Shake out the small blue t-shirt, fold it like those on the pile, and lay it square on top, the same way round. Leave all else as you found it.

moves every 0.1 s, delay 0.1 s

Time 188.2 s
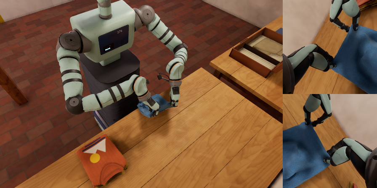C551 R515710382499600500579500438002t512527605i518541605m503541607e427669367 L541710396499600501486499599002t512471605i518457606m504457607e560688486

hold
hold
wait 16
R498496501499500499500 L499496502
R498494502 L499494503
R497492502 L498492504
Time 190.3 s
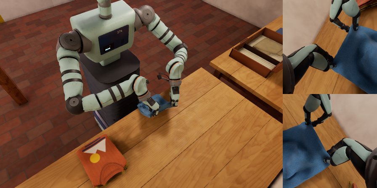C551 R515709382500600500579500438002t512527605i518541605m503541607e427669367 L541710396500600500486500599002t512471605i518457606m504457607e560688486

R497490503500500499500 L498490504499500500500
R497487503499500499500 L498488504
R496485504499500499500 L497486505499500500500
R496484504499500499500 L496484506498500500500
R496482503499499498500 L496482506498500499500
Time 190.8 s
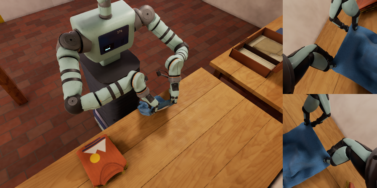C551 R513704383502600498579498438002t512527605i518541605m503541607e427666366 L540705398500600498486502599002t512471605i518457606m504457607e561687487

R497481503499499498500 L497481505498500499500
R497481502499500498500 L497481504
R498481502499500499500 L498482503498500500500
R498481502499499499500e501487497 L498482503498499500500
R498482501498499498500 L499481503498499499500
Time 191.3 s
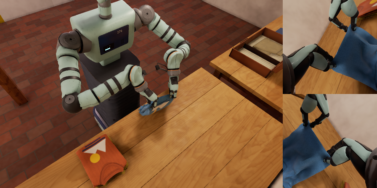C551 R513695384505600497579494439002t512527605i518541605m503541607e427661364 L538696399501600495486505599002t512471605i518457606m504457607e564683486

R498481499498499497500 L499481501498499499500
R499481498499498498500 L499481500497499500500
R499481497498498498500 L499480499497498500500
R499480496498498497500 L499480499497498499500e500494493
R499481495498498497500 L499481498497498499500
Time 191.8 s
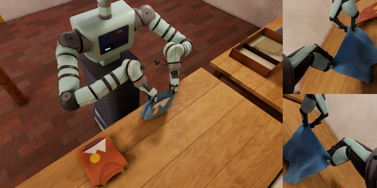C551 R512686383508599494580490441002t512527605i518541605m503541607e425656363 L538687399501600491484510598002t512471605i518457606m504457607e566678484

R499482494498498497500 L499481497497498499500
R499482493498498497500 L499482496497498499500
R500483492498498498500 L499483496497498500500
R500485492498498498500 L499484496497498500500
R501486492499498497500 L500484494496498499500
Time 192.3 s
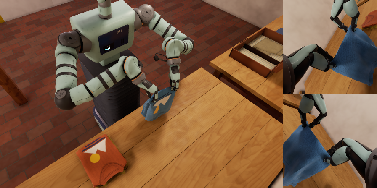C551 R513676379514599490582483445002t512527605i518541605m503541607e423652362 L538677397503599485480515597002t512471605i518457606m504456607e566674480

R502487490499498497500 L501486493496498499500
R503488488498498497500 L502487491497498499500
R503489488498498498500 L503487489497498499500
R503490487498498498500 L504489489497498499500
R503491488 L504491490497499499500
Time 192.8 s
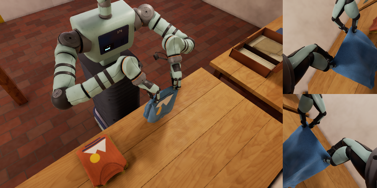C551 R515670373519598488583478448002t512527605i518541605m502542607e421650361 L539670392505598479476521595002t512471605i518457606m504456607e566671476

R503493490499499498500 L503492491497499499500
R503494491499499498500 L503493492
R502495493499499498500 L502495494498499500500
R501496495 L501496496
L501497499
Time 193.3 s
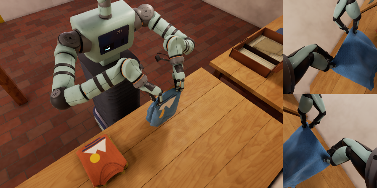C551 R517666367522597487583474451002t512527605i518541605m502542607e420650361 L541667386506597476474525593002t512471604i518457606m504456607e565669472

hold
hold
hold
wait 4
B500498500
B500490500
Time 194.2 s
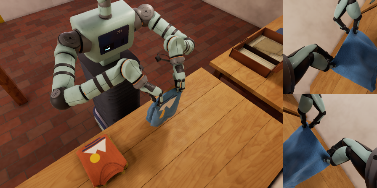C551 R517666367522597487583474451002t512527605i518541605m502542607e420650361 L541666385507597475474526593002t512471604i518457606m504456607e565669472

B500480500
B500470500
B500460500
B500452500
B500445500
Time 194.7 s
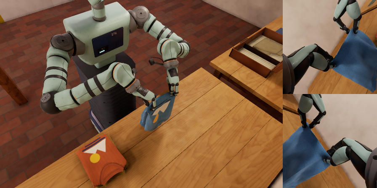C551 R507666359522597487583474451002t512527605i518541605m502542607e409650353 L531666378506597475474526593002t512471604i518457606m504456607e554669464

B500440500
B500436500
B500434500
B500433500
B500435500
